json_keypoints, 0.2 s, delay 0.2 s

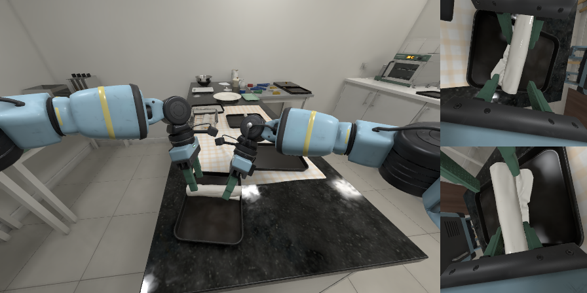R 497 -20 39, -42 39 -82, 87 -8 -48, 40. L 513 72 74, -26 -23 -94, -96 9 25, 60. Base. Head 0 35. Camera 208 0 412, 82 0 -57, 0 -100 0
{"right": {"points": [547.4, -66.5, 137.4, 471.2, -17.3, 53.3, 523.3, -22.3, 24.4]}, "left": {"points": [544.6, 99.5, 186.8, 474.4, 75.9, 84.3, 551.1, 68.8, 64.3]}, "base": [0.0, 0.0, 0.000], "head": [0.002, 0.612]}

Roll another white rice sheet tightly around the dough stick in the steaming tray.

{"right": {"points": [547.2, -66.9, 137.1, 472.2, -17.6, 52.5, 522.1, -22.4, 24.8]}, "left": {"points": [575.6, 94.3, 168.9, 483.0, 73.4, 85.5, 552.7, 67.0, 47.7]}, "base": [-0.2, 0.0, 0.000]}
